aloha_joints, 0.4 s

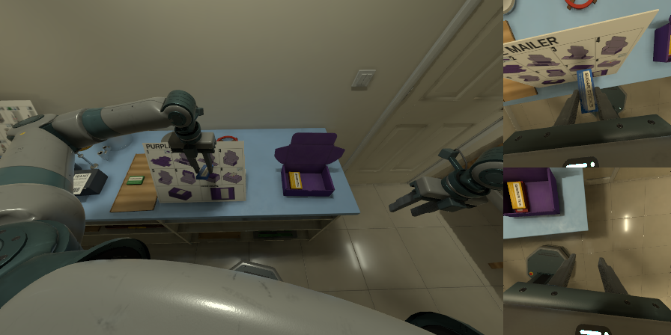R joints 49 79 -56 129 77 -86 48, 435 -431 239, 7 0 -100, -1 -100 0, 56. L joints 66 56 -70 133 80 -99 85, 443 264 255, 0 0 -100, 19 -98 0, 39. Torso joints 870. Base. Head 12 54. Camera 126 15 766, 57 12 -81, 21 -98 0
[1.152, 0.974, -1.219, 2.322, 1.401, -1.726, 1.484, 0.30, 0.856, 1.384, -0.984, 2.244, 1.349, -1.507, 0.837, 0.44, 0.870, 0.000, 0.000, 0.000, 0.209, 0.941]

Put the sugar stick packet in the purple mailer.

[1.233, 0.645, -1.322, 2.219, 1.376, -1.759, 1.711, 0.23, 0.855, 1.386, -0.984, 2.245, 1.350, -1.505, 0.836, 0.44, 0.870, 0.000, 0.000, 0.000, 0.206, 0.940]
